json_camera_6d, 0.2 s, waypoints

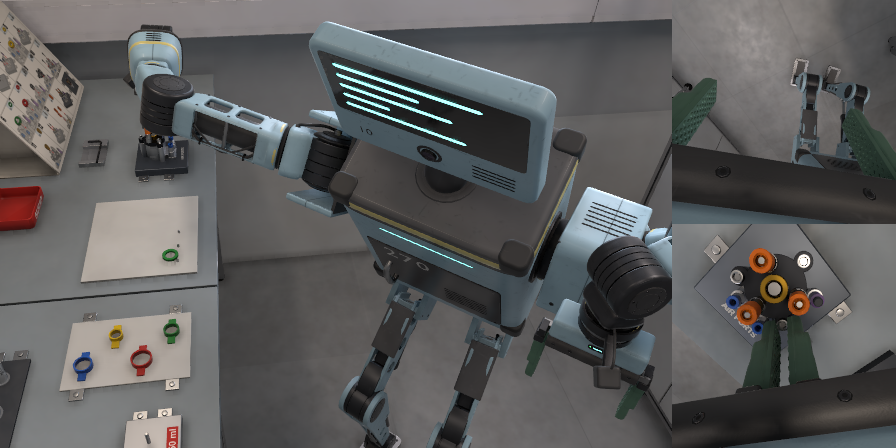R -430 -242 1559, -10 86 51, -94 -25 24, 9. L 318 215 838, -3 75 66, -85 -37 38, 110. Base. Camera 951, 3 -75 -66
{"right": {"position": [-0.430, -0.242, 1.559], "rotation": [-0.327, 0.454, -0.829, -0.940, -0.246, 0.236], "gripper": 0.009}, "left": {"position": [0.318, 0.215, 0.838], "rotation": [-0.529, 0.551, -0.646, -0.848, -0.370, 0.379], "gripper": 0.110}, "base": [0.000, 0.000, 0.000]}

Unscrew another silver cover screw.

{"right": {"position": [-0.433, -0.243, 1.558], "rotation": [0.148, 0.516, -0.844, -0.983, -0.016, -0.183], "gripper": 0.000}, "left": {"position": [0.318, 0.215, 0.838], "rotation": [-0.529, 0.551, -0.646, -0.848, -0.371, 0.379], "gripper": 0.110}, "base": [0.000, 0.000, 0.000]}
